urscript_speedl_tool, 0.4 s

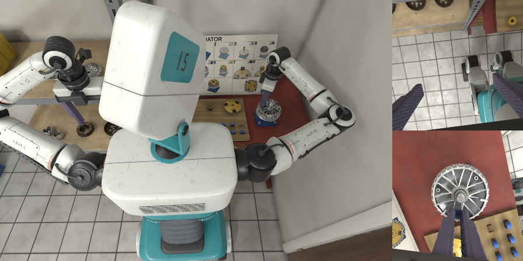R 297 800 683, 0 100 0, -43 0 -90, 11. L -326 581 433, 0 100 0, 100 0 4, 128. Base. Camera 912, -2 83 55, 100 2 0

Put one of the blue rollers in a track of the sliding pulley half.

speedl(in_tool([-0.001, -0.001, 0.008, 0.00, 0.00, 0.00]), a=5) # right
rq_move(204) # right
speedl(in_tool([0.000, 0.000, 0.000, 0.00, 0.00, 0.00]), a=5) # left
rq_move(0) # left
set_base([0.000, 0.000, 0.000])
